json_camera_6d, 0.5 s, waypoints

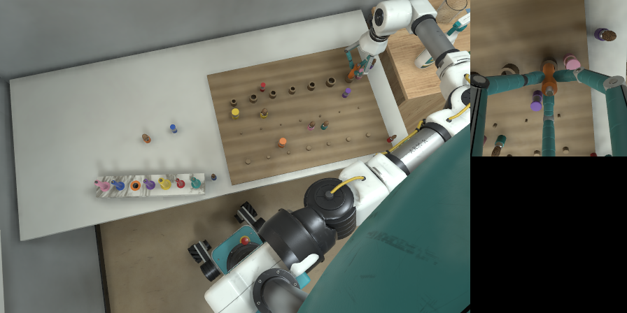R 433 -317 1243, 0 26 97, 88 45 -12, 13, tips 0 -12 198, 11 7 199, -12 7 199. Base. Camera 1212, 0 -26 -97
{"arm": {"position": [0.433, -0.317, 1.243], "rotation": [0.468, -0.854, 0.228, 0.883, 0.453, -0.120], "gripper": 0.013, "thumb": [0.000, -0.012, 0.198], "index": [0.011, 0.007, 0.199], "middle": [-0.012, 0.007, 0.199]}, "base": [0.000, 0.000, 0.000]}

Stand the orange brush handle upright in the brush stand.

{"arm": {"position": [0.433, -0.323, 1.220], "rotation": [0.469, -0.854, 0.228, 0.883, 0.453, -0.119], "gripper": 0.011, "thumb": [0.000, 0.005, 0.192], "index": [-0.013, -0.007, 0.187], "middle": [0.013, -0.008, 0.187]}, "base": [0.000, 0.000, 0.000]}
